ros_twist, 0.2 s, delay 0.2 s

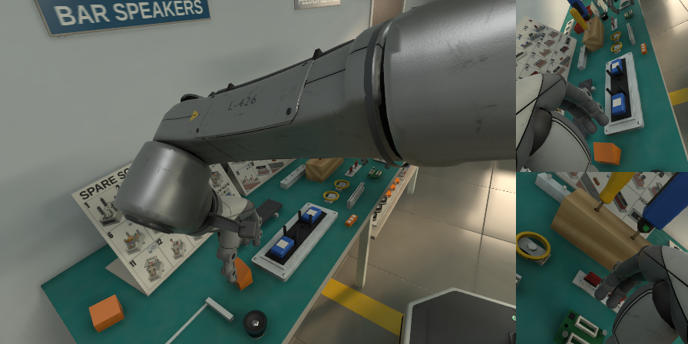R 453 -213 58, 2 0 -100, 99 -16 2, 59, tips 12 13 134, 26 88 135, 6 88 135, -11 43 71. L 566 486 218, 0 0 -100, -21 98 0, 66, tips 12 -10 134, 26 -92 135, 7 -92 135, -11 -44 71. Base. Camera 347 744 565, 48 -73 -49, -86 -49 -11

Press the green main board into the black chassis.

right_twist: {linear: {x: -0.004, y: -0.004, z: -0.044}, angular: {x: 0.00, y: 0.00, z: 0.00}}
right_gripper: {position: 0.057}
right_thumb: {thumb_x: 0.000, thumb_y: 0.000, thumb_z: 0.000}
right_index: {index_x: 0.000, index_y: -0.005, index_z: 0.000}
right_middle: {middle_x: 0.000, middle_y: 0.000, middle_z: 0.000}
right_ring: {ring_x: 0.000, ring_y: 0.000, ring_z: 0.000}
left_twist: {linear: {x: 0.000, y: 0.000, z: 0.000}, angular: {x: 0.00, y: 0.00, z: 0.00}}
left_gripper: {position: 0.066}
left_thumb: {thumb_x: 0.000, thumb_y: 0.000, thumb_z: 0.000}
left_index: {index_x: 0.000, index_y: 0.000, index_z: 0.000}
left_middle: {middle_x: 0.000, middle_y: 0.000, middle_z: 0.000}
left_ring: {ring_x: 0.000, ring_y: 0.000, ring_z: 0.000}
cmd_vel: {linear: {x: 0.000, y: 0.000}, angular: {z: 0.00}}
